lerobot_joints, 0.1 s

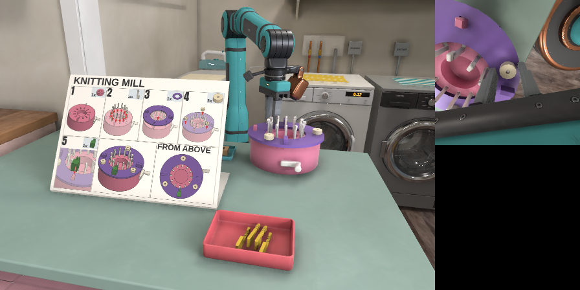R joints -22 -14 114 0 80 -100, 474 170 114, 0 0 -100, -84 -54 0, 35. Camera 1497 212 399, -92 -20 -35, -21 98 1
{"j1.pos": -22.5, "j2.pos": -14.3, "j3.pos": 114.1, "j4.pos": -0.2, "j5.pos": 80.1, "j6.pos": -100.5, "grip.pos": 32}

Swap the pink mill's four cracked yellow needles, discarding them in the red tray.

{"j1.pos": -22.5, "j2.pos": -14.4, "j3.pos": 114.2, "j4.pos": -0.2, "j5.pos": 80.0, "j6.pos": -100.9, "grip.pos": 32}
